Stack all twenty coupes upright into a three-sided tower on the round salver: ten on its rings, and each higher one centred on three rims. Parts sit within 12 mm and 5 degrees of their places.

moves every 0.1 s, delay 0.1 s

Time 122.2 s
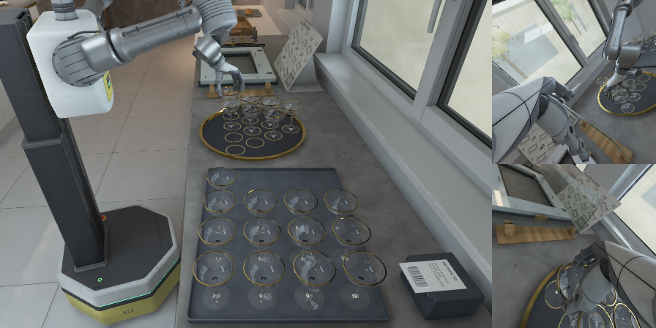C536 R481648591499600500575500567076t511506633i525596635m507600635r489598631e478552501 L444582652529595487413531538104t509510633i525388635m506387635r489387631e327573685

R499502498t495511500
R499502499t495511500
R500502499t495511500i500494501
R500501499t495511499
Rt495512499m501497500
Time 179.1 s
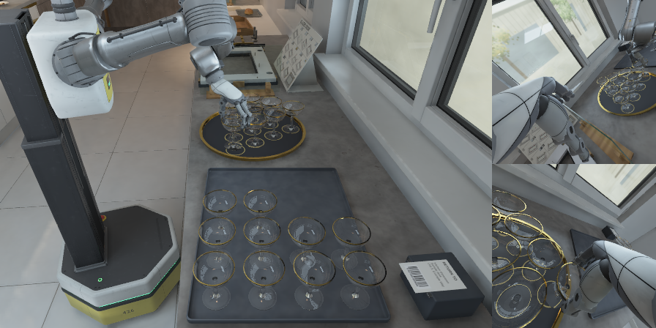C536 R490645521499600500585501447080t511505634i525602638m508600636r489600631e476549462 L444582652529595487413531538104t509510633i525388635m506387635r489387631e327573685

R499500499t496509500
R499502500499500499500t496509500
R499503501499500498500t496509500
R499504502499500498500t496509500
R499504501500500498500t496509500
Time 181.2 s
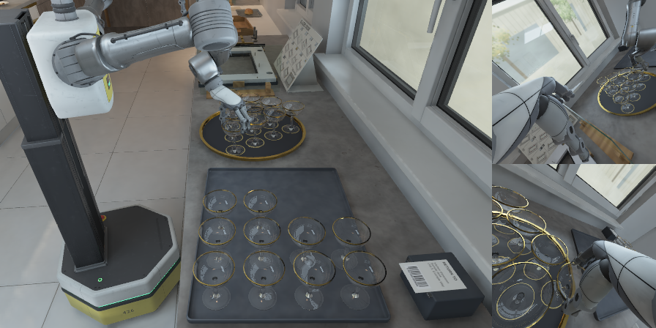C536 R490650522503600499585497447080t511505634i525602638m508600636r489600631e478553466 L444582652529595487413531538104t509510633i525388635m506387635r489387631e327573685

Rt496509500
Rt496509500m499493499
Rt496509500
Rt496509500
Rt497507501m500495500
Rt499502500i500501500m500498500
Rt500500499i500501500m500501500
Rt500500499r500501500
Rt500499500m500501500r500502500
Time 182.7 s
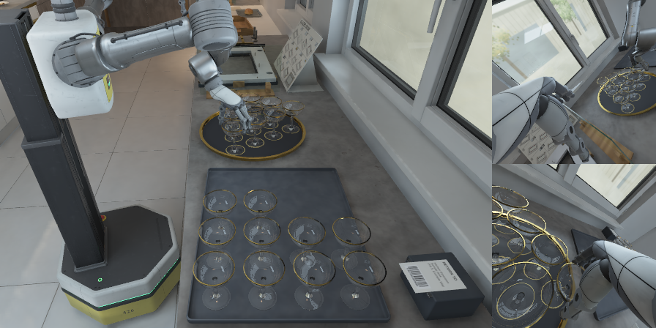C536 R490650522504600499585497447097t509494634i525605637m507609636r489610632e478552466 L444582652529595487413531538104t509510633i525388635m506387635r489387631e327573685

Ri500504499m500501500
hold
Rt500499500
R499498499
R500495498
R500492498
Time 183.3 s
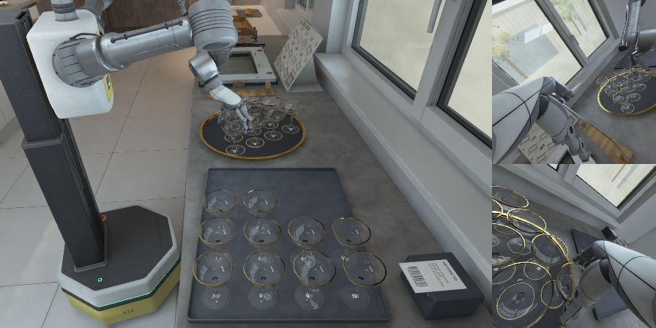C536 R490650522503600499585497447104t509490633i525611635m507612635r489613631e478552466 L444582652529595487413531538104t509510633i525388635m506387635r489387631e327573685

R500490498500500501500
R499488499
R499485500500500501500
R499484500500500501500
R499485499501500502500
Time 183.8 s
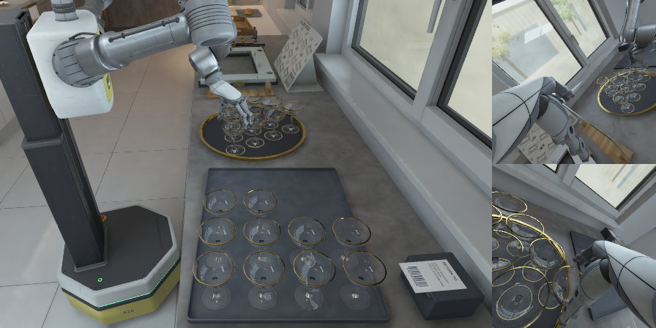C536 R490645522502600499585497447104t509490633i525611635m507612635r489613631e477549464 L444582652529595487413531538104t509510633i525388635m506387635r489387631e327573685

R499487499
R500490499
R500494499
hold
hold
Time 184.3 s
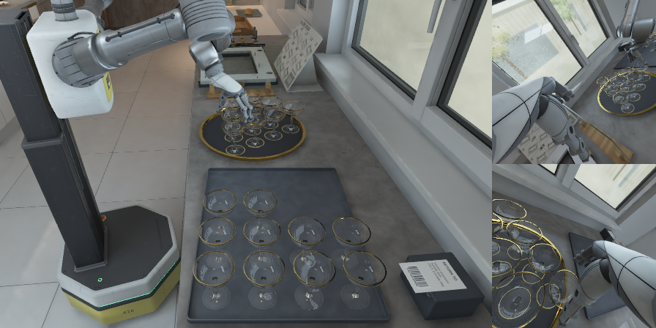C536 R490639522501600500585499447104t509490633i525611635m507612635r489613631e475546462 L444582652529595487413531538104t509510633i525388635m506387635r489387631e327573685

hold
R500499495
R501498492
R502497485500501500500
R503495479
R505494471
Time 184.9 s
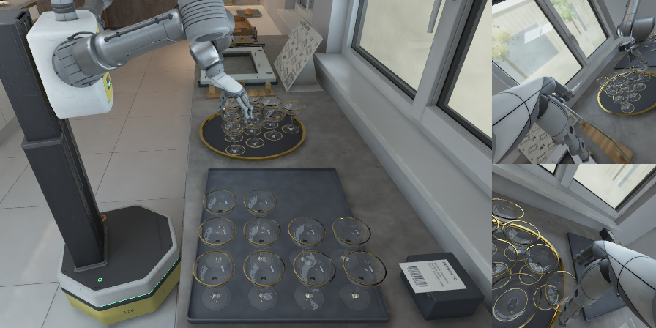C536 R490638519501600500584499447104t509490633i525611635m507612635r489613631e474545458 L444582652529595487413531538104t509510633i525388635m506387635r489387631e327573685

R506493464
R506493456500501500500
R507493451e476496454
R508492448500501500500
R509492448500501500500
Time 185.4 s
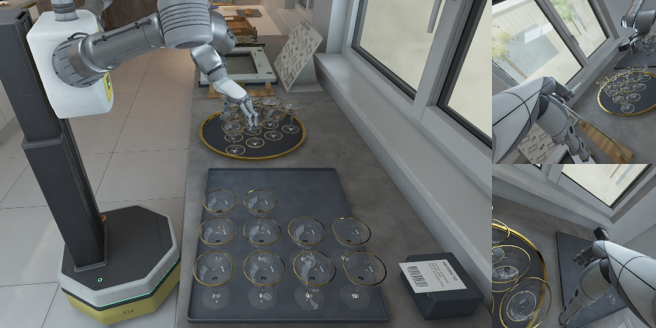C536 R494635500500600500584500446104t509490633i525611635m507612635r489613631e465544438 L444582652529595487413531538104t509510633i525388635m506387635r489387631e327573685

R510494448
R510497449500502500500
R510497449
R510495449
R510494447499501500500
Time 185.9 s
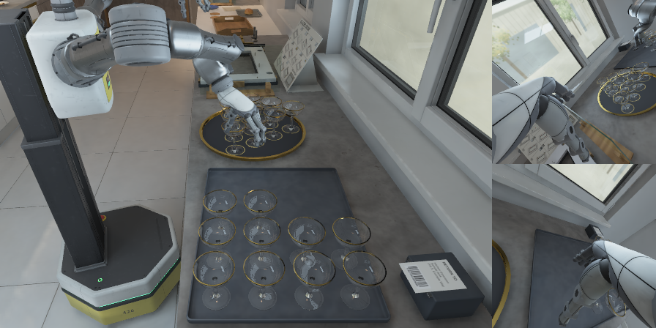C536 R499633473500600500583500444104t509490633i525611635m507612635r489613631e447546414 L444582652529595487413531538104t509510633i525388635m506387635r489387631e327573685

R510493445
R511494447500501500500
R512495451500502499500
R511496455
R509497458
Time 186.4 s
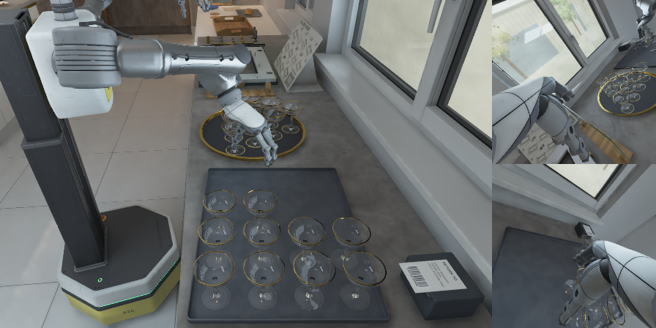C536 R505630446499600500582501443104t509490633i525611635m507612635r489613631e428551400 L444582652529595487413531538104t509510633i525388635m506387635r489387631e327573685

R506500461500501500500
R504504464
R503511469
R502516475
R501520484500501499500
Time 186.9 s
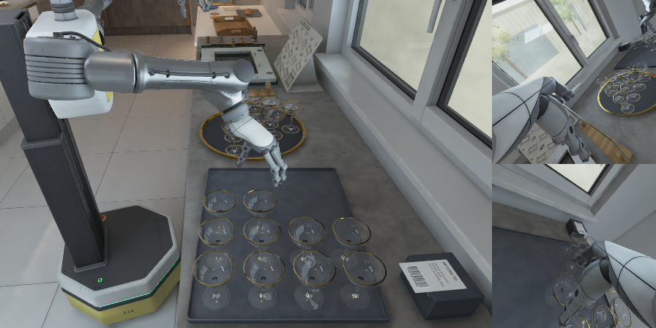C536 R509632426499600500581501442104t509490633i525611635m507612635r489613631e419553395 L444582652529595487413531538104t509510633i525388635m506387635r489387631e328573685

R501522492
R500523498
R499522500
R499519500
R499516499
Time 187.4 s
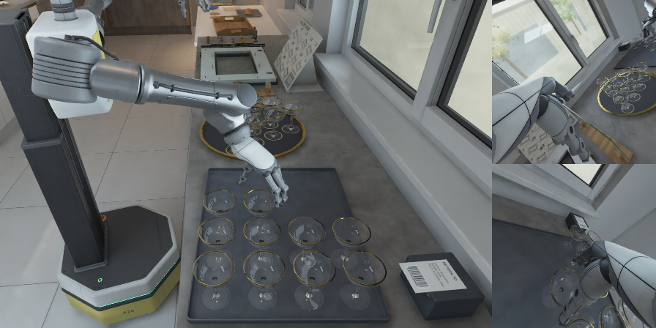C536 R510644422500600500581500441104t509490633i525611635m507612635r489613631e422554396 L444582652529595487413531538104t509510633i525388635m506387635r489387631e328573685

R498512499
R498508499
R498505500
R499502500
hold
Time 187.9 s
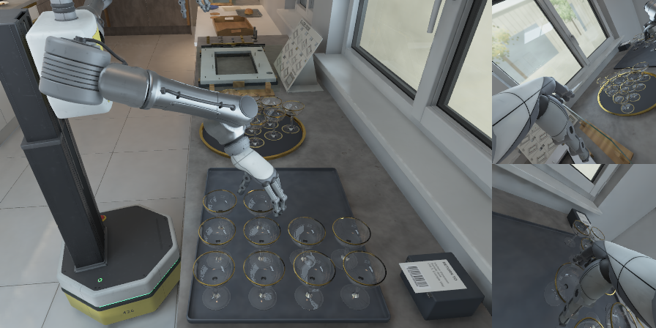C536 R509650422500600500581500441104t509490633i525611635m507612635r489613631e425555396 L444582652529595487413531538104t509510633i525388635m506387635r489387631e328573685

hold
hold
hold
R499499501
hold
R499499501
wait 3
Rt500503501i500498500m500497500r500496500
Rt501505501i500497500m500495500r500495500
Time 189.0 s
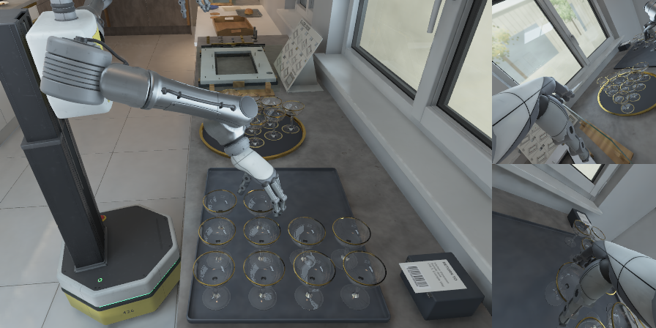C536 R509650422500600500581500441104t509490633i525611635m507612635r489613631e425555397 L444582652529595487413531538104t509510633i525388635m506387635r489387631e328573685

Rr500495500
Rt501503500m500495500r500495500
Rt501503500m500495500r500495500
Rt501504500i500504498m500495500r500495500
Rt501504500i500508498m500495500r500495500
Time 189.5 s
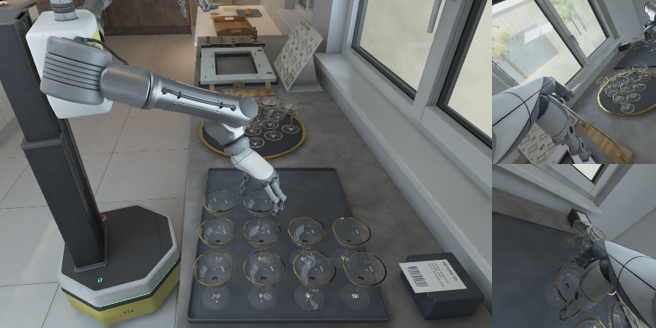C536 R509650422500600500581500441092t510496634i525604637m507605635r489605631e425555397 L444582652529595487413531538104t509510633i525388635m506387635r489387631e328573685

Rt501503500m500495500r500495500
Rt501504500i500507498m500495500r500495500
Rm500495500r500495500
Rt500501500i500501500m500499500r500502500
Rt500505501i500497501m500499500r500504500
Rt500510501i500494502m500498500r500503500
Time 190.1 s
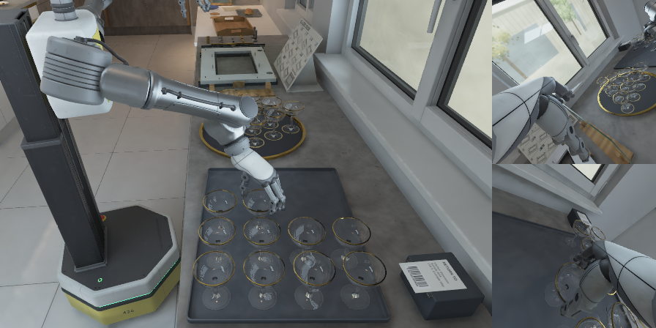C536 R509651422500600500581500441088t510501634i525612635m507599635r489597631e425555397 L444582652529595487413531538104t509510633i525388635m506387635r489387631e328573685

Rt500511501i500494502m500497500
Rt500509500m500495500r500498500
Rt499507500m500493499
Rt499506500
Rt499507500i500499500m500492499r500498500
Rt499508500m500492500
Rt499508500i500499500
Rt499509500r500498500
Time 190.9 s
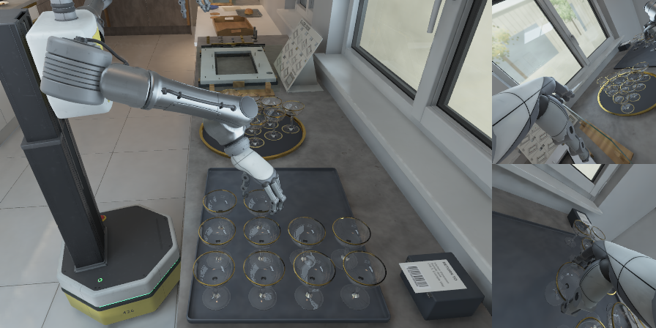C536 R509651422500600500581500441081t511505634i525604637m507600635r489599631e425555397 L444582652529595487413531538104t509510633i525388635m506387635r489387631e328573685

Rt499509500i500499500m500492500
Rt499509500
Rt499509500m500491500
Rt499509500
Rt498509500
Rt498509500
Rt498509500
Rt498509500
Rt498509500
R499497500t498509500
R499495500t498509500m500492499
R499491501t498509500
R499486502t498509500
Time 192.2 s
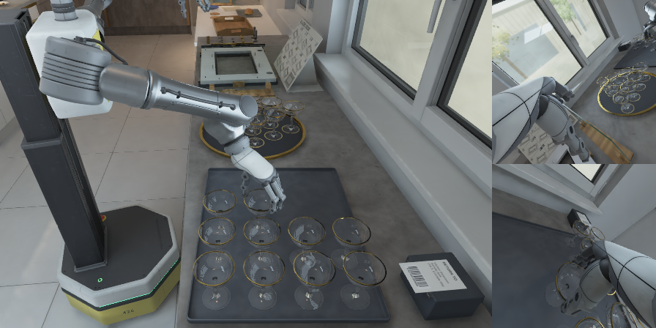C536 R509650422500600500581500441080t511505634i525603637m507600635r489599631e425555396 L444582652529595487413531538104t509510633i525388635m506387635r489387631e328573685

R499481501t498510500
R498476501t498510500
R498472501t497509500
R500468501t497509500
R501462502t497509500
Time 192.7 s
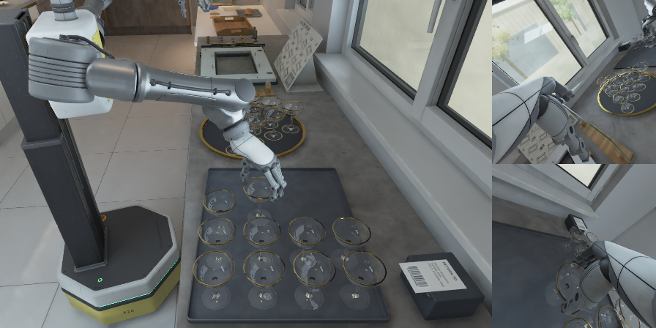C536 R509638423500600500581500441080t511505634i525603637m507600635r489598631e420554395 L444582652529595487413531538104t509510633i525388635m506387635r489387631e328573685

R500457504t497509500
R500454511500499500500t497509500
R500455520t497509500
R500461530500498501500t497509500
R499472540500498501500t497509500
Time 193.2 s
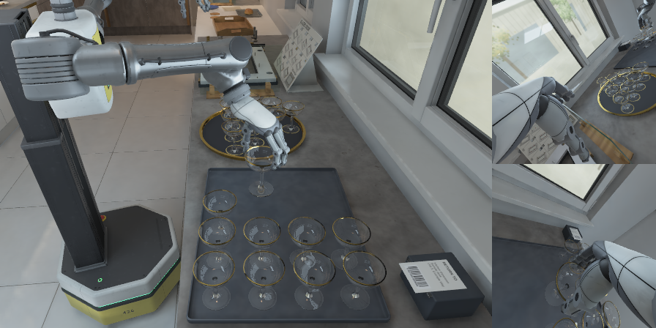C536 R510616429500600500581500442080t511505634i525603637m507600635r489598631e417553394 L444582652529595488413531538104t509510633i525388635m506387635r489387631e328573685

R499483547499498500500t497509500
R499492551500497500500t497509500
R499497553500497500500t496509500e534489520
R498498553500497500500t496509500
R498498552500497500500t496509500r501499500
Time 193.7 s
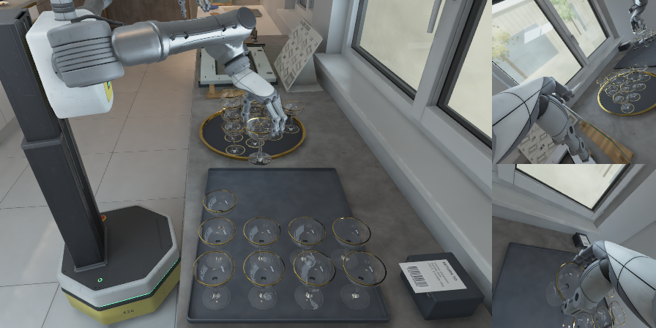C536 R510611454500600500584500445080t511505634i525603637m507600635r489598631e429549401 L444582652529595488413531538104t509510633i525388635m506387635r489387631e328573685

R499501551500497501500t496509500
R499500550500497500500t496509500e534490531
R498499551501497500500t496509500m500492500
R498497551501497500500t496509500
R499499550t496509500
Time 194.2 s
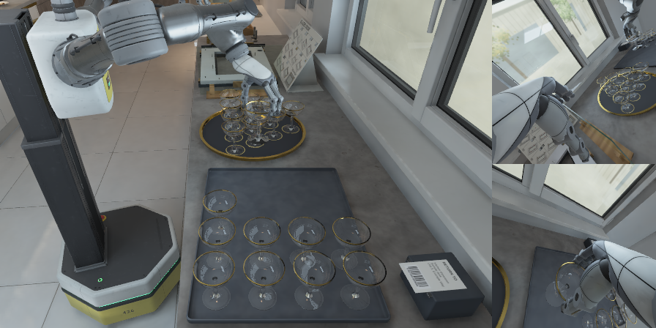C536 R510611481500600500586500450080t511505634i525603637m507600635r489598631e447544415 L444582652529595488413531538104t509510633i525388635m506387635r489387631e328573685

R500500548500498500500t496510500r500498500
R500499548500497500500t496510499
R500497549500497500500t496510499e525493542
R500495550501497500500t496510500
R500496551501497500500t496509500
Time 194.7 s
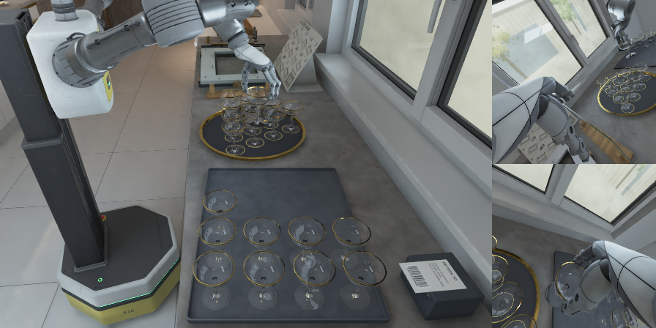C536 R510610507499600499589500453080t511505634i525603637m507600635r489598631e462541435 L444582652529595488413531538104t509510633i525388635m506387635r489387631e327573685

R500500550501497500500t496509500
R501502549500497500500t496510500
R501501548500497499500t496510500
R500499547501497499500t495510500
R499499544t495509500e509499542
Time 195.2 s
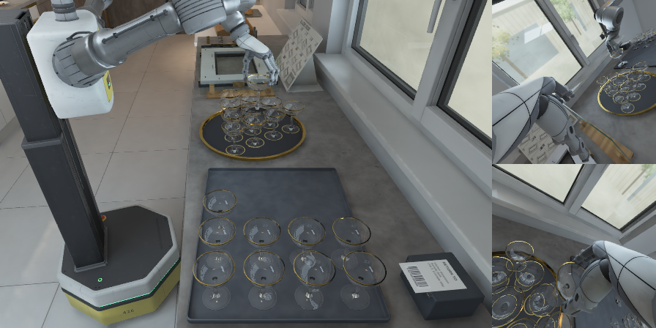C536 R511610533499600499591500458080t511505634i525603637m507600635r489598631e472540458 L444582652529595488413531538104t509510633i525388635m506387635r489387631e327573685

R499499539501498500500t495509500
R500500536501498499500t495510500i500499500m500491499
R502500533501498499500t495511500
R503500531500498500500t495511500
R502501528500498500500t495511500
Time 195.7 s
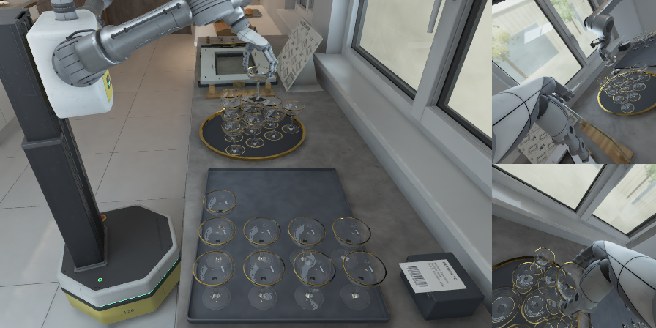C536 R512611554499600500592500461080t511505634i524602637m507599635r489598631e475540478 L444582652529595487413531538104t509510633i525388635m506387635r489387631e327573685

R500503525501498499500t495511500
R498505522t495511500
R498507519501499499500t495511500
R498508516t495511500
R499509512500499500500t495511500
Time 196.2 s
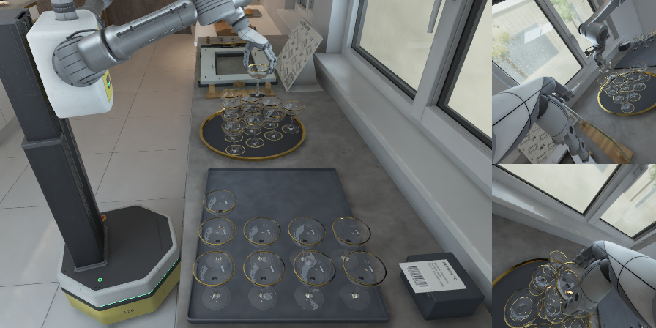C536 R512614567500600500593500463080t511505634i524602637m507599635r489598631e476543491 L444582652529595487413531538104t509510633i525388635m506387635r489387631e327573685

R499508509t495511500
R499507506t495511500
R499504503t495511500
R499503501t495511500
R499501501t495511500
